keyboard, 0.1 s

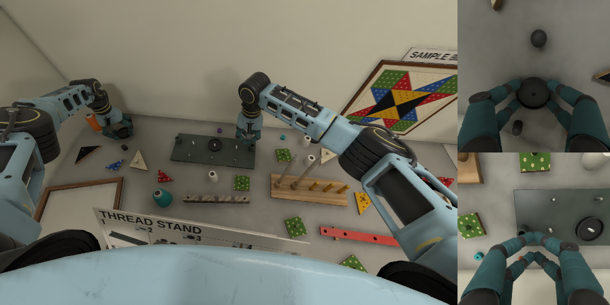R 70 541 389, 0 100 0, -99 0 12, 0, tips 18 -6 130, 19 5 130, -19 6 131, -19 -5 131. L -452 607 465, 0 100 0, -91 0 -41, 39, tips 19 27 130, 19 -28 131, -19 -30 131, -19 29 131. Base. Head 5 59. Camera 622, 0 86 51, 100 0 0

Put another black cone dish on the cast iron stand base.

L> r2 x15
